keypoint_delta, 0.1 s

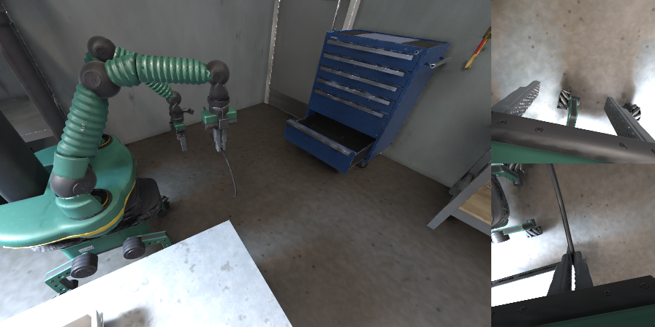R -75 443 627, 0 100 0, 90 0 44, 7. L -332 665 965, 0 100 0, 44 0 -90, 110. Base. Camera 1166, 3 64 77, 100 -4 0

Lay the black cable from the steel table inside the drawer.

R499500500507499503495499498 L500500500 B538506505
